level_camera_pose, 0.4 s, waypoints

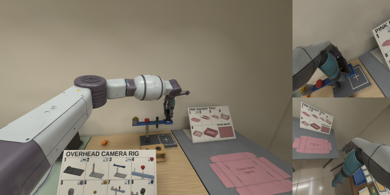R 754 205 98, 0 100 0, 41 0 91, 119, tips 21 -13 152, 30 130 154, 6 130 155. L 183 347 726, 3 100 1, 11 1 -99, 64, tips 22 -16 153, 30 -100 155, 5 -101 154. Base. Head 25 17. Camera 1450, 0 30 95, 100 0 0
R689551275500600500541500591119t500500500i500500500m500500500 L546587432503600501511501401064t500500500i500500500m500500500 B500500500 E500500

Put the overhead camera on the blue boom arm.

R689551274 L546588431504600501510501401049t502473496i500518498m500509498
